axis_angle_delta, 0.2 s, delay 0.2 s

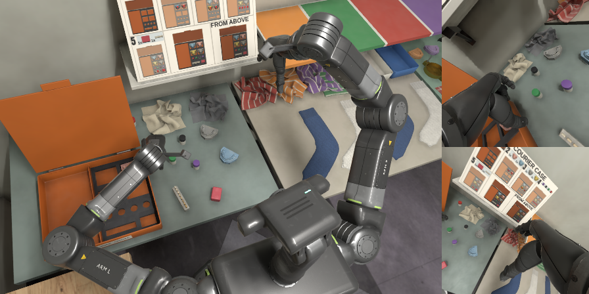R 471 -150 1306, 0 0 -100, 100 0 0, 96, tips 15 -12 123, 21 106 124, 4 106 125, -13 107 122, -28 104 102. L 532 165 924, 5 -1 -100, -97 24 -5, 51, tips 14 -2 124, 15 -92 125, 6 -43 74, -10 -40 66, -22 -39 59. Base. Camera -26 212 1901, 46 -23 -86, -34 -94 7

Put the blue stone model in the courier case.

right position: 0.0 0.0 0.0
left position: -0.9 -9.9 -0.7; rotation: 0.02 0.04 -1.00 13.9; gripper: 5.1; thumb: 0.0 0.0 0.0; index: 0.0 0.0 0.0; middle: 0.0 -0.1 -0.1; ring: 0.0 0.0 0.0; little: 0.0 0.0 0.0
base: 0.0 0.0 0.0
